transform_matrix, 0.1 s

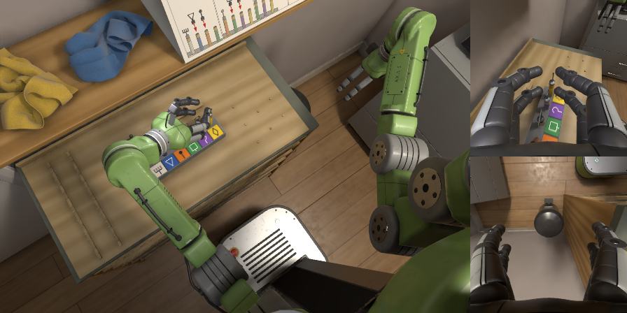R 389 -471 75, 0 0 -100, 0 100 0, 126, tips 18 -74 147, 18 74 147, -18 74 147, -18 -74 147. L 535 39 176, 26 -83 -50, -95 -31 1, 18, tips 18 17 146, 18 -17 146, -18 -17 146, -18 17 146. Base. Camera 252 188 894, 18 -21 -96, -56 -82 8
right matrix: -1.000 0.000 -0.002 0.389 0.000 1.000 0.001 -0.471 0.002 0.001 -1.000 0.075; gripper: 0.126; thumb: 0.018 -0.074 0.147; index: 0.018 0.074 0.147; middle: -0.018 0.074 0.147; ring: -0.018 -0.074 0.147
left matrix: 0.165 -0.951 0.263 0.535 -0.469 -0.310 -0.827 0.039 0.868 0.013 -0.497 0.176; gripper: 0.018; thumb: 0.018 0.017 0.146; index: 0.018 -0.017 0.146; middle: -0.018 -0.017 0.146; ring: -0.018 0.017 0.146
base: 0.000 0.000 0.000

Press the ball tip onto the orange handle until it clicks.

right matrix: -1.000 0.000 -0.002 0.389 0.000 1.000 0.000 -0.471 0.002 0.000 -1.000 0.075
left matrix: 0.145 -0.956 0.255 0.540 -0.404 -0.292 -0.867 0.070 0.903 0.023 -0.429 0.193; ring: -0.018 0.016 0.146
